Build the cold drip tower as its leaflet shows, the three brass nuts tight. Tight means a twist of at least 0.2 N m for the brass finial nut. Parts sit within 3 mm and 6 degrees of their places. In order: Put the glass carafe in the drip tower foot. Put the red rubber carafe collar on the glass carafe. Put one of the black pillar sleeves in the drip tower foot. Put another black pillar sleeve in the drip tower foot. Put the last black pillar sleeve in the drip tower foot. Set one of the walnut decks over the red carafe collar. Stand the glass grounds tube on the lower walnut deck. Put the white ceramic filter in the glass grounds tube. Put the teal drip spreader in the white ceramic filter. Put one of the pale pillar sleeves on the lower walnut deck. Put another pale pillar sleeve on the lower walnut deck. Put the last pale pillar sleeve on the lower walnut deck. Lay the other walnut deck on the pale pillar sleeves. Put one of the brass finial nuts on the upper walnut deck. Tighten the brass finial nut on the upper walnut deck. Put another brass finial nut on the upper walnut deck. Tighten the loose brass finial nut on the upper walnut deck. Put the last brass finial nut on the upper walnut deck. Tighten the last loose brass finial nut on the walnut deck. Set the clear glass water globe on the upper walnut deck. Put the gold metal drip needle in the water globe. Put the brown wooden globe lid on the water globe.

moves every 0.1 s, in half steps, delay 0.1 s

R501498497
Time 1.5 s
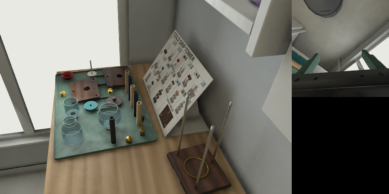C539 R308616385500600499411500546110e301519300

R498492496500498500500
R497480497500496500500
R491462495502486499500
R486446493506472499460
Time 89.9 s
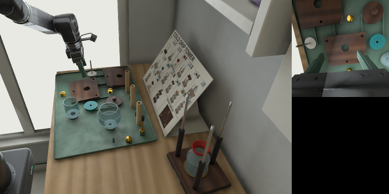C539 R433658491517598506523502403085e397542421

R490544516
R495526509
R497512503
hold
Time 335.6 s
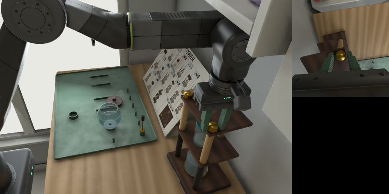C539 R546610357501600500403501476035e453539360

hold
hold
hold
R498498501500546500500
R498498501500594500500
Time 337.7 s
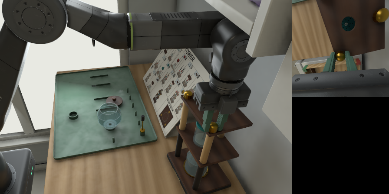C539 R545611357500600500600500508025e453539360

hold
hold
hold
hold
R497498499500524500500
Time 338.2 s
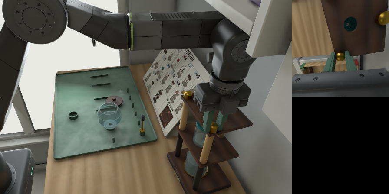C539 R545611356500600500597500522024e454539360

R498496496500552500500
R498498501500498500500
hold
hold
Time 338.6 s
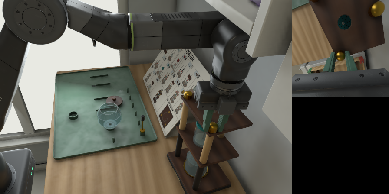C539 R546610356500600500599500517025e454539360

hold
hold
R497498497500524500500
R497498495502548499500
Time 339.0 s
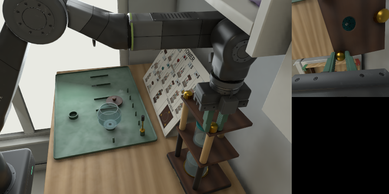C539 R545610356500600500599500516024e454539360

R498498496502560499500
R497498499500560500500
R498498501500560500500
R498498501500560500500
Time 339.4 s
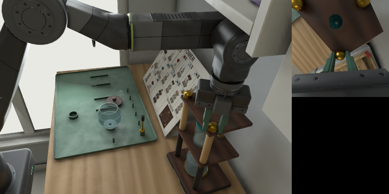C539 R545610356500600501596500474026e454539360

R498498501500558500500
R498498501500554500515
R500498500500534500512
hold
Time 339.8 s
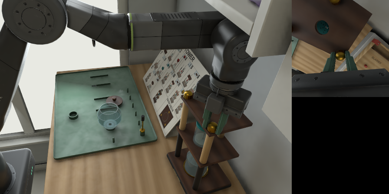C539 R545610356500600501578501438028e454539360

hold
hold
hold
hold
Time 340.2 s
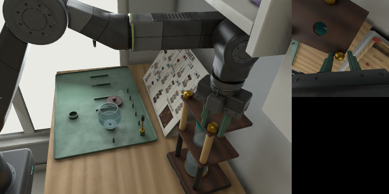C539 R545610356500600501577501436036e454539360

hold
R498488501
R496476502
R496474502
R495480503
R489486505
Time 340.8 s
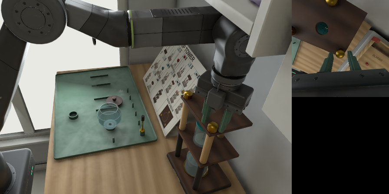C539 R545607356500600501577501436036e453539360

R481490511
R467496520
R453502528
R442506538499498498500
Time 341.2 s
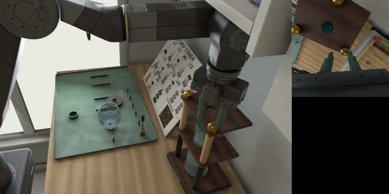C539 R542605359500600501577501436036e450536361

R436508547497496497500
R429514561491492495500
R426520574489486494500
R432528586483478492500
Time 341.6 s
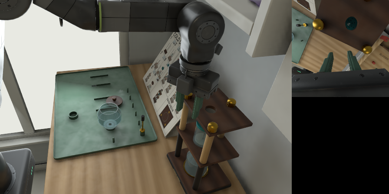C539 R526608371503600496580496440036e434527366

R442536593476474491500
R449538599472472493500
R453534599471470494500
R452532597468470497500
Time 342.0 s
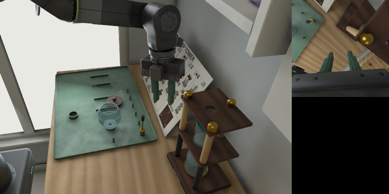C539 R514616391511597480589481459036e427526376

R450532596467472500540
R448534597467474504540
R445534596466476507540
R437534593467480511540
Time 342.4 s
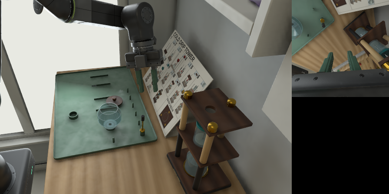C539 R505622410516591461595475481036e426530388

R429532590469482514540
R427530585470486516540
R424532579470490516534
R423534571473492517500
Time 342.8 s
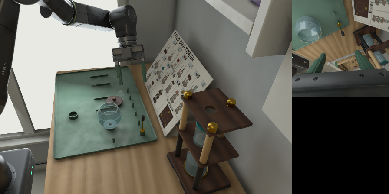C539 R491629430515580442598482500076e425539407

R425536561477494517500
R439536544482496513500
R452542524487498510500
R465550501491500509500
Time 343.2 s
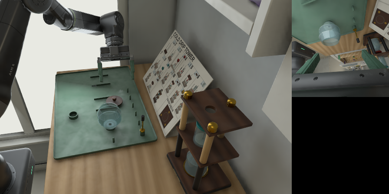C539 R476637444510570429600494507110e422551423

R474560481492500506500
R481562469495500504500
R486554465497500503500
R492538468
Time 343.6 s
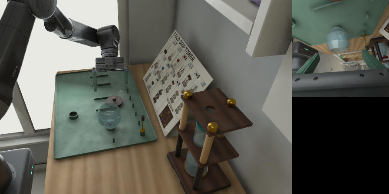C539 R470650442507565425600499508110e422556428

R495524480
R498510490
hold
hold
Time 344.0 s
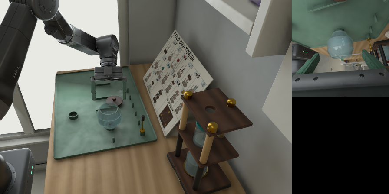C539 R469656438506565424600500508110e423557428

hold
hold
hold
R498498496
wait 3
R499504489
R501510478500498500500
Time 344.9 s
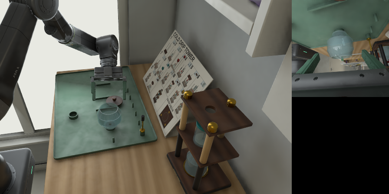C539 R469656437506565424600500508110e423557428

R501520464
R501528455
R503536450
R502536451
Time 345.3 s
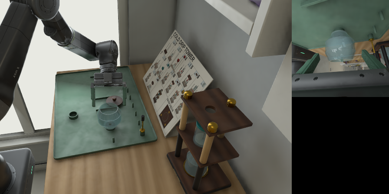C539 R469660431507565424600500509110e424556427

R500528462500500500500
R502518475
R500508487
hold
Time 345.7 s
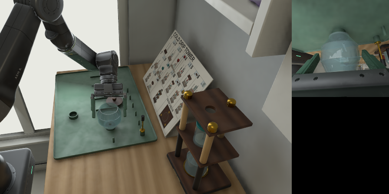C539 R470667423506565424600500509110e427557426

hold
R499498498500500500460
R499498498500500500460
R499498498500500500460
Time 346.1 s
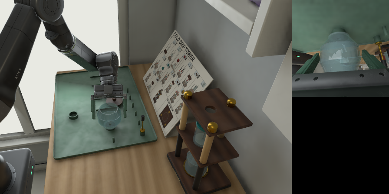C539 R470667423506565424600500509110e427557426

hold
R499498498500500500460
R499498498500500500490
R499498498500500500490
R499498498500500500490
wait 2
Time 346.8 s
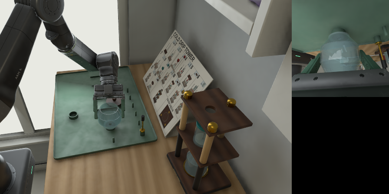C539 R470667423506564424600501509094e427558426

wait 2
R498486496
R498470496
R498442496
R502418495
R513400485
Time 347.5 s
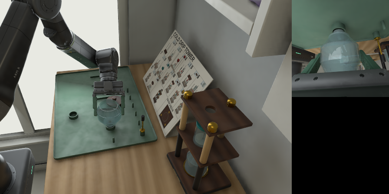C539 R470661422506565424600501509094e426553423

R527394477
R539392469
R547394463
R551396457
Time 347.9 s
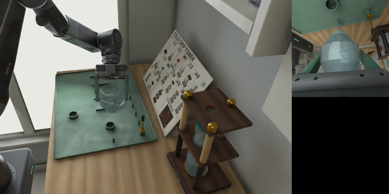C539 R476639418506565424600501509094e424542412

R554400451499498498500
R560404444497494497500
R565408441495488498500
R568412438492480497500
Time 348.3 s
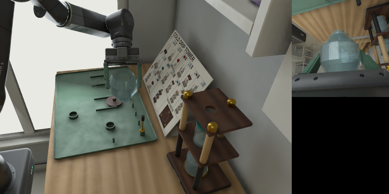C539 R488617408508564424599500511094e424535400

R572414436491474495500
R573418433491474495500
R577426434492474497500
R584436433495476498500
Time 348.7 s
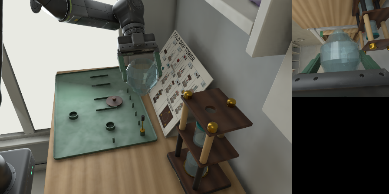C539 R504599395522560423596499527094e424529389

R589446435498480501500
R598462440503484503500
R605480445507488501500
R605500456507492501500
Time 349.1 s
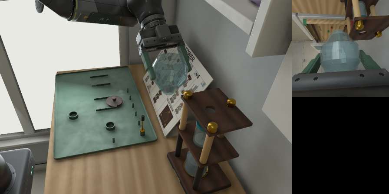C539 R523588381532559426592501540094e428528381

R599514467508494503500
R584522481505494502500
R565524488
R540522495502498499500
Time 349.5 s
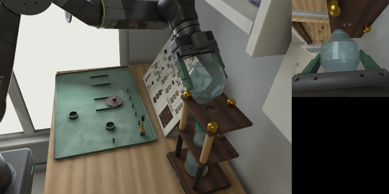C539 R546590373534564431590500545094e444537381

R521518497
hold
hold
hold
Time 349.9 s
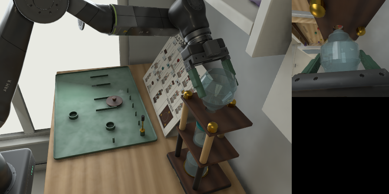C539 R550593372534564432589500545094e446538381

R497500499
hold
R497502499
R496506500
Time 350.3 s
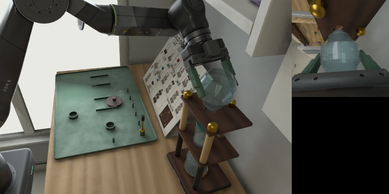C539 R550594373535564432589500545094e446538381

R496508500
R497508499
R497506499
R497504499
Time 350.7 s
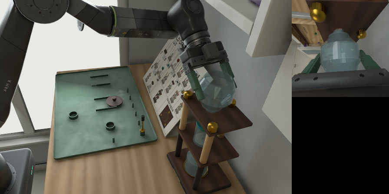C539 R550596373534564432589500545094e446539382

R497502499
R497502499
R497504499
R499506498
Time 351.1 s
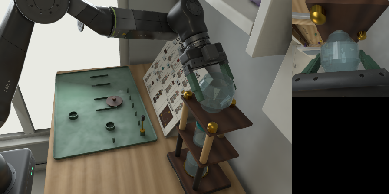C539 R550597373534564432589500545094e446539382

R499508498
R498508496
R497508497
R497506497
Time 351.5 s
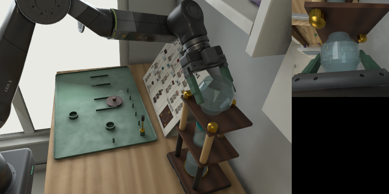C539 R550599373535564432589500545094e447539382

hold
R497500497
hold
hold
R497498499
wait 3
R498498496500500500514
R498498496500500500513
hold
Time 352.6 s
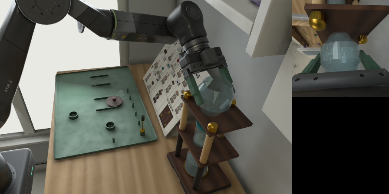C539 R550600373535564432589500545094e447539382

hold
hold
hold
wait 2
R492498512
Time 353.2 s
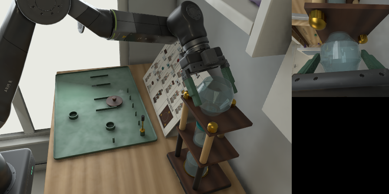C539 R550600372535564432589500545107e447539382

R487498528
R477494550
R466492571500502500500
R451500589501504502500
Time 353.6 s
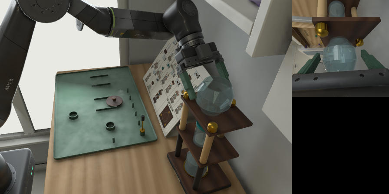C539 R547599381535564432589500545107e446539385

R438514595501506502500
R429526594502506499500
R425536590502508499460
R422546584501508502460
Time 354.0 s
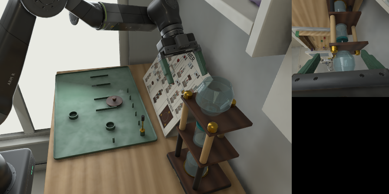C539 R533603401532565431591500541107e441541394

R421556578501508502460
R421564572500506500460
R419570564500506500460
R423580553501504502465
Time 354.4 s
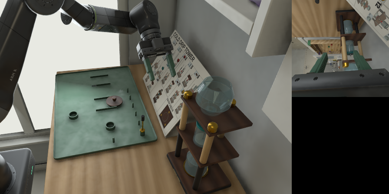C539 R517616419528565429593500537067e436544404

R430588543501504502500
R444592526
R456596509
R471586494
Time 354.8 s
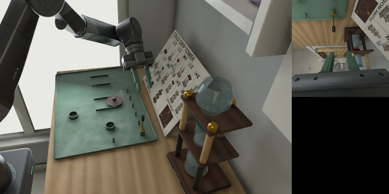C539 R502638427526564428594500534032e433550415

R483568486501502502500
R491546484
R497528488
R499512494
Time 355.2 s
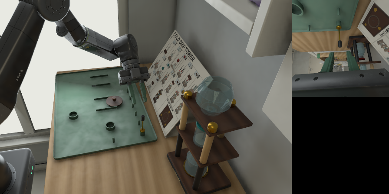C539 R500649425525565428594501534032e434554418

R498504496
hold
hold
R502506490
R506516480501500497500
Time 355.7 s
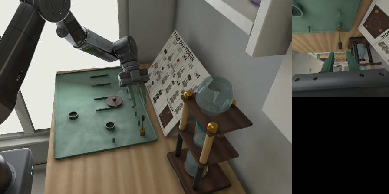C539 R500650424525565428594501534032e435554418

R512528464
R513534457
R511530462
R508520474
